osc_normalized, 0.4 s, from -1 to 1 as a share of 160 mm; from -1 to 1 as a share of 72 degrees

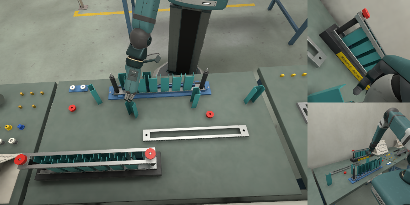R 715 -90 151, 12 -27 -96, 98 20 7, 7, tips 15 31 124, 15 63 126, 6 44 74. Base. Camera 1047 154 773, -47 -19 -86, -32 95 -4

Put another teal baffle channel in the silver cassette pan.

[0.002, 0.000, -0.168, 0.000, 0.000, 0.000, 0.84, 0.000, 0.000, 0.000, 0.000, 0.000, 0.000, 0.000, 0.000, 0.000, 0.000, 0.000, 0.000]
